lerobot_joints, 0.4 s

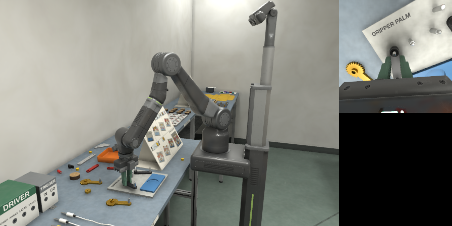R joints -53 55 88 0 37 74, 412 364 40, 0 0 -100, -35 -94 0, 19. Torso joints 534. Base. Camera -126 1334 644, 31 -92 -24, -95 -32 0
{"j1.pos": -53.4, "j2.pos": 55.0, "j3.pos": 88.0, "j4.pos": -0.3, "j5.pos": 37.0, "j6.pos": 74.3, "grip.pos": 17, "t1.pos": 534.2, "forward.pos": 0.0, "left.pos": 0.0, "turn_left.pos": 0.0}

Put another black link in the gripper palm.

{"j1.pos": -53.3, "j2.pos": 56.8, "j3.pos": 87.9, "j4.pos": -0.3, "j5.pos": 35.4, "j6.pos": 74.2, "grip.pos": 31, "t1.pos": 534.3, "forward.pos": -0.1, "left.pos": -0.1, "turn_left.pos": 0.0}
